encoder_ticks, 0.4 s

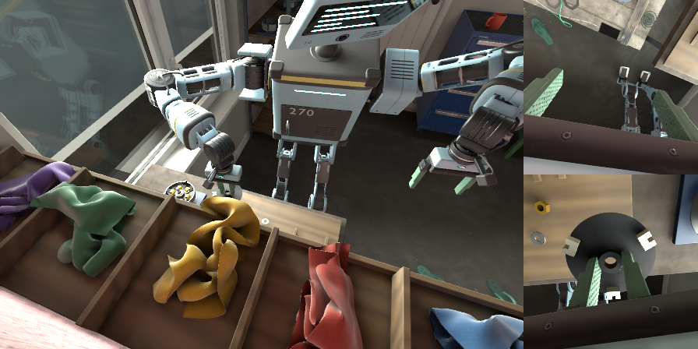R joints 121 58 -109 117 -90 78 61, 430 -275 955, 1 0 -100, -4 -100 0, 27. L joints -10 127 36 110 120 -80 38, 433 341 1122, 0 0 -100, 0 -100 0, 110. Torso joints 457. Base. Camera 940 -54 1685, -63 -12 -76, -18 98 -1
3428,2703,806,3384,1029,2938,2743,27,1935,3494,2461,3295,3413,1138,2478,110,457,0,0,2048

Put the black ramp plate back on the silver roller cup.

3453,2846,785,3330,1032,2966,2542,21,1929,3495,2459,3295,3411,1141,2478,110,459,0,0,2048
